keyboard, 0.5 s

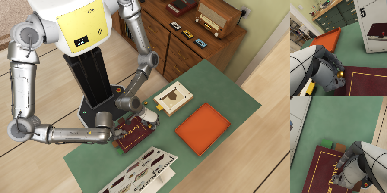R -109 1052 345, 67 70 23, -66 71 -24, 11, tips 15 31 134, 16 70 135, 7 47 80, -11 44 72. L 42 1059 404, 0 100 1, -97 0 22, 16, tips 16 -33 134, 27 -65 136, 6 -65 135, -11 -47 60. Base. Camera 1108, 1 87 49, 100 -1 0

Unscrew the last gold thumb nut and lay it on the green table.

R> z13 L> z21 thumb -1 10 0 index -1 -13 -1 middle 0 -13 1 ring 0 3 7
